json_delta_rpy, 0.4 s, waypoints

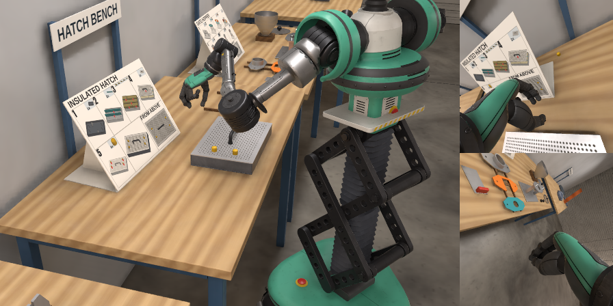R 491 -478 137, -15 -35 -93, 85 -53 7, 0, tips 15 48 122, 24 51 126, 5 46 123, -10 43 56, -22 42 51. L 447 366 129, 0 -1 -100, -54 -84 1, 30, tips 15 -24 125, 23 -69 125, 6 -69 125, -10 -40 66, -21 -39 59. Base. Camera -904 1304 831, 68 -55 -48, -62 -78 1

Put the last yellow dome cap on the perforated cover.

{"right": {"position": {"x": -0.5, "y": -1.1, "z": 0.6}, "rotation": {"roll": 0.0, "pitch": -0.1, "yaw": 0.0}, "thumb": {"thumb_x": 3.1, "thumb_y": 24.0, "thumb_z": -13.0}, "index": {"index_x": -4.3, "index_y": -15.9, "index_z": -7.3}, "middle": {"middle_x": 0.1, "middle_y": -10.0, "middle_z": -6.0}, "ring": {"ring_x": -0.3, "ring_y": -0.1, "ring_z": 0.2}, "little": {"little_x": 0.4, "little_y": 0.0, "little_z": 0.6}}, "left": {"position": {"x": -0.9, "y": -0.9, "z": 0.6}, "rotation": {"roll": 0.1, "pitch": -0.1, "yaw": 0.0}, "index": {"index_x": 0.0, "index_y": -0.1, "index_z": 0.0}, "middle": {"middle_x": 0.0, "middle_y": -0.1, "middle_z": 0.0}, "ring": {"ring_x": 0.0, "ring_y": 0.0, "ring_z": 0.1}, "little": {"little_x": -0.6, "little_y": 0.1, "little_z": 0.1}}, "base": {"forward": 43.6, "left": -8.6, "turn_left": -5.5}}
